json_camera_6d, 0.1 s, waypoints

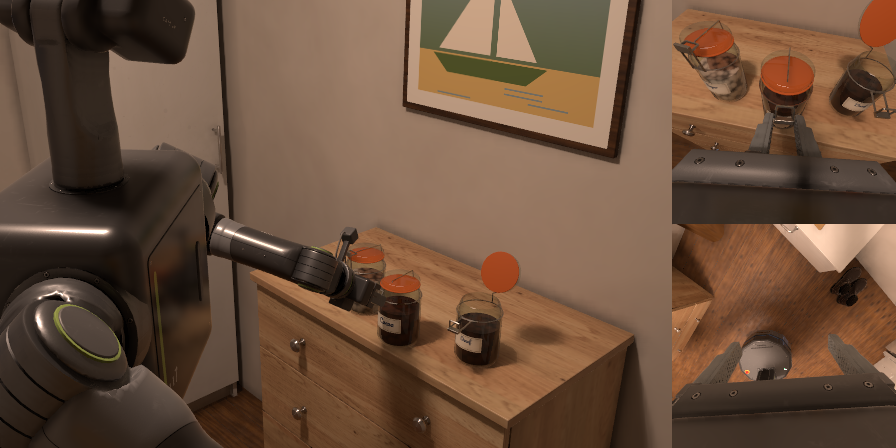R 310 437 689, 0 92 38, -6 38 -92, 110. L 73 146 1475, 53 31 79, 75 25 -61, 26. Camera 836, 0 -92 -38
{"right": {"position": [0.310, 0.437, 0.689], "rotation": [0.998, 0.026, -0.056, -0.062, 0.381, -0.922], "gripper": 0.110}, "left": {"position": [0.073, 0.146, 1.475], "rotation": [0.389, -0.915, 0.104, 0.755, 0.252, -0.606], "gripper": 0.026}}

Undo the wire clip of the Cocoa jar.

{"right": {"position": [0.310, 0.437, 0.690], "rotation": [0.998, 0.025, -0.057, -0.062, 0.382, -0.922], "gripper": 0.110}, "left": {"position": [0.069, 0.169, 1.481], "rotation": [0.370, -0.926, 0.075, 0.754, 0.252, -0.606], "gripper": 0.024}}
